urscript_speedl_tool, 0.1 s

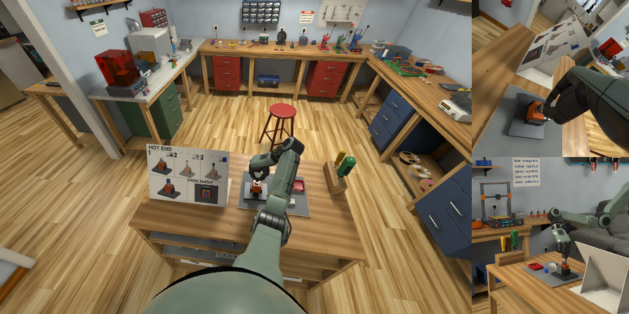R 109 728 575, 0 100 0, -93 0 36, 2, tips 19 41 148, 22 70 150, 8 54 76, -13 51 68. Base. Camera 865, 0 71 70, 100 0 0

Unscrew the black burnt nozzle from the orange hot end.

speedl(in_tool([0.008, -0.001, 0.001, 0.00, -0.03, -1.20]), a=5)
rq_move(255)
set_thumb([0.000, 0.000, 0.000])
set_index([0.000, 0.000, 0.000])
set_middle([0.000, 0.000, 0.000])
set_ring([0.000, 0.000, 0.000])
set_base([0.000, 0.000, 0.00])
